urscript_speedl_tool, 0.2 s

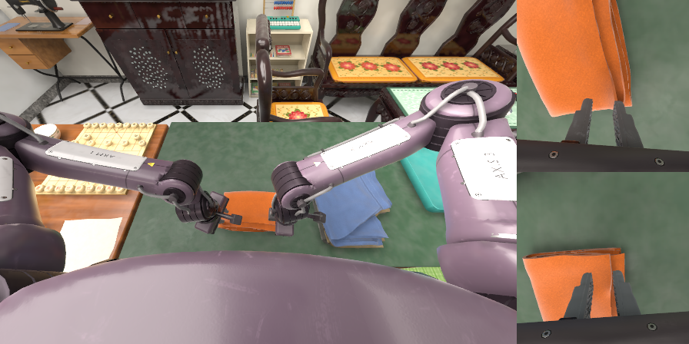R 76 580 172, 1 99 13, -8 13 -99, 23. L -121 581 189, 11 97 21, -37 24 -90, 24. Base. Head 2 58. Camera 1412, 0 85 53, 100 0 0

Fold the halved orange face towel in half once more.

speedl(in_tool([0.002, 0.007, 0.037, -0.23, 0.01, 0.00]), a=5) # right
rq_move(198) # right
speedl(in_tool([0.003, -0.011, 0.034, 0.02, 0.14, 0.01]), a=5) # left
rq_move(205) # left
set_base([0.000, 0.000, 0.00])
set_head([0.00, 0.00])
